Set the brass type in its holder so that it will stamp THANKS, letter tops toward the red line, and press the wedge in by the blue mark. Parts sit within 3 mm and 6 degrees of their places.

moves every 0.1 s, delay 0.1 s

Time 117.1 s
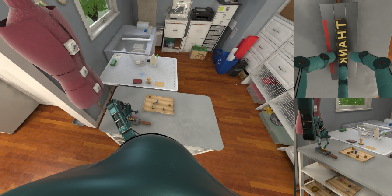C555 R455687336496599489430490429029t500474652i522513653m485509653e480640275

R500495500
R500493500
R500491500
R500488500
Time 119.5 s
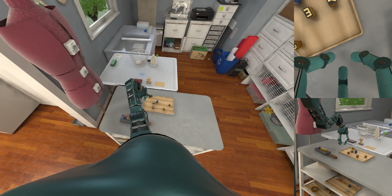C555 R486680377500600498410499457029t500474652i522513653m485509653e485621306

R510499514501503499500
R505499508501502499500
hold
hold
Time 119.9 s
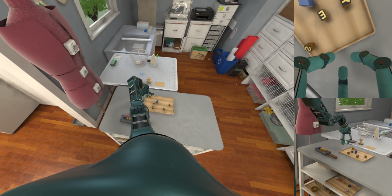C555 R489680381501600499408500460029t500474652i522513653m485509653e486617310

hold
hold
R500499500
Re501505500
Re501509500
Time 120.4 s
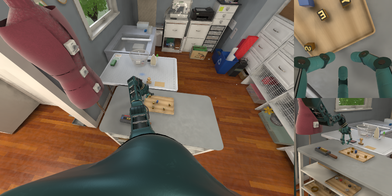C555 R489679381501600500408501460029t500474652i522513653m485509653e486618310

Re501512500
Re500513500
Re500515501
Re500516501
